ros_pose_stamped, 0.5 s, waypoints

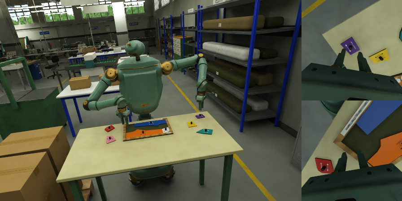R 283 -178 53, -3 2 -100, 60 80 0, 31. L 276 472 89, 0 0 -100, 76 -65 0, 37. Base. Camera 1559 -68 768, -92 9 -39, 13 99 -9
right_pose: {position: {x: 0.2834, y: -0.1785, z: 0.0532}, orientation: {x: -0.316, y: -0.949, z: -0.007, w: 0.020}}
right_gripper: {position: 0.0311}
left_pose: {position: {x: 0.2758, y: 0.4725, z: 0.0887}, orientation: {x: 0.907, y: 0.420, z: 0.002, w: 0.000}}
left_gripper: {position: 0.0371}
base: {forward: 0.0000, left: 0.0000, turn_left: 0.000}

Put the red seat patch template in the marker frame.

right_pose: {position: {x: 0.2457, y: -0.3130, z: 0.0512}, orientation: {x: -0.499, y: -0.867, z: 0.001, w: 0.001}}
left_pose: {position: {x: 0.2759, y: 0.4727, z: 0.0886}, orientation: {x: 0.907, y: 0.420, z: 0.001, w: 0.000}}
base: {forward: 0.0002, left: 0.0000, turn_left: 0.000}
